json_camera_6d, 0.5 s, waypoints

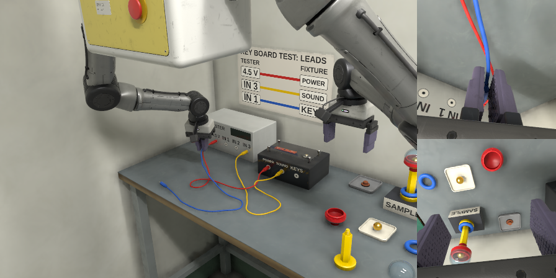R 350 4 970, 7 92 39, -69 -24 69, 94. L -21 25 1417, 12 84 52, -94 -8 34, 10. Camera 655, -7 -92 -39
{"right": {"position": [0.350, 0.004, 0.970], "rotation": [-0.723, 0.314, -0.616, -0.688, -0.240, 0.685], "gripper": 0.094}, "left": {"position": [-0.021, 0.025, 1.417], "rotation": [-0.329, 0.532, -0.780, -0.936, -0.077, 0.342], "gripper": 0.010}}

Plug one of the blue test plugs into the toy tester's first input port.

{"right": {"position": [0.350, 0.004, 0.970], "rotation": [-0.723, 0.313, -0.616, -0.688, -0.240, 0.685], "gripper": 0.094}, "left": {"position": [0.015, 0.023, 1.464], "rotation": [-0.625, 0.489, -0.609, -0.761, -0.206, 0.615], "gripper": 0.000}}
